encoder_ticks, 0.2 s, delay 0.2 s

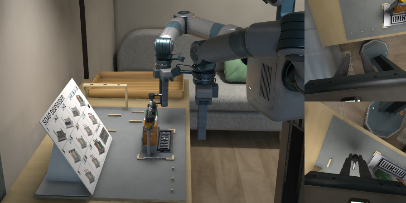R joints 106 78 -111 140 -92 84 61, 381 -378 943, 1 0 -100, 0 100 0, 24. L joints 133 42 -123 131 -67 69 -124, 440 199 1068, 0 -1 -100, -35 -94 1, 40. Torso joints 702. Base. Camera 932 1351 1661, -26 -89 -37, -96 28 -1
3258,2941,783,3639,997,3004,2743,24,3556,2525,653,3542,1286,2838,633,40,702,0,0,2048

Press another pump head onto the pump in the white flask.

3355,2902,827,3627,1124,3068,2341,0,3556,2525,653,3541,1286,2839,632,40,701,0,0,2048
